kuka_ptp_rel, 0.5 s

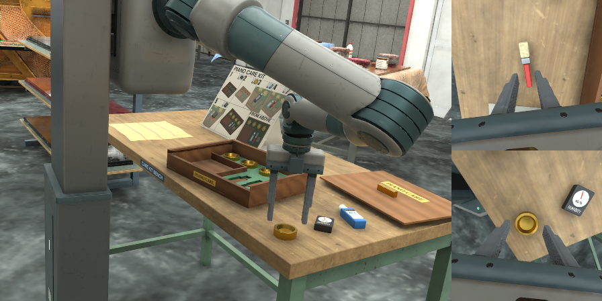R joints 55 61 -94 143 51 -83 23, 323 -270 51, 0 0 -100, 88 -47 0, 70. L joints 73 32 -86 81 76 -83 -19, 679 211 89, 0 1 -100, -93 -37 0, 35. Torso joints 845. Base. Camera -323 -1192 526, 43 86 -28, 90 -43 9

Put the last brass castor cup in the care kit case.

R: PTP_REL {A1 -2.18, A2 -0.64, A3 -0.88, A4 -2.20, A5 -2.74, A6 1.67, A7 -0.53}
